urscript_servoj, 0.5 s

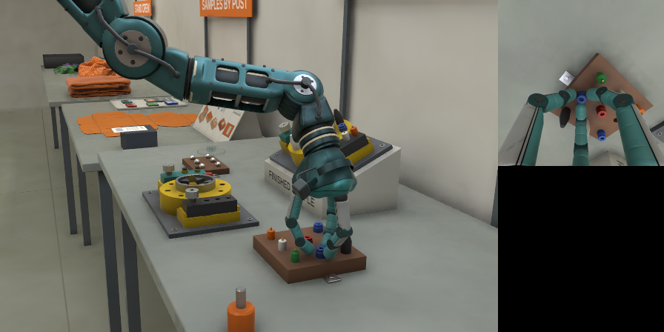R joints 56 33 48 -39 -66 -104, 304 -450 43, 0 0 -100, 50 87 0, 20, tips 0 -18 152, 16 9 152, -16 9 153. Torso joints 845. Base. Camera -462 -737 400, 84 46 -27, 48 -88 0
servoj([0.9815, 0.5742, 0.8307, -0.6851, -1.1520, -1.8239])
rq_move(220)
set_thumb([0.000, -0.018, 0.152])
set_index([0.016, 0.009, 0.152])
set_middle([-0.016, 0.009, 0.153])
set_torso([0.845])
set_base([0.000, 0.000, 0.0000])

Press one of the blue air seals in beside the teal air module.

servoj([0.9802, 0.5728, 0.8333, -0.6860, -1.1529, -1.8225])
rq_move(255)
set_thumb([0.000, -0.010, 0.151])
set_index([0.010, 0.006, 0.151])
set_middle([-0.008, 0.004, 0.150])
